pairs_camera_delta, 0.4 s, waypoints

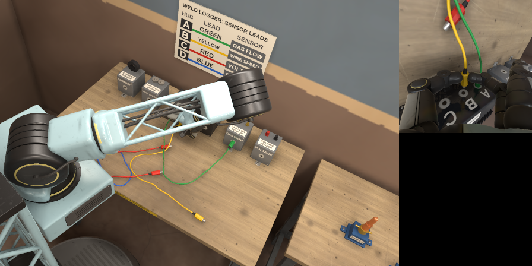R -96 -31 1543, -53 19 83, -65 -71 -25, 9, tips 0 -18 156, 30 109 170, 0 14 159, -30 125 157. Base. Camera 1227, 13 -62 -77

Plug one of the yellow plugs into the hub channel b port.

position x=+5 y=-4 z=+4 rotation rx=+1.5 ry=+1.8 rz=+0.5 grip=-9 thumb thumb_x=+0 thumb_y=+16 thumb_z=-8 index index_x=+0 index_y=+5 index_z=-3 middle middle_x=+0 middle_y=-27 middle_z=-18 ring ring_x=+0 ring_y=+2 ring_z=-2 | base forward=+0 left=+0 turn_left=+0.0
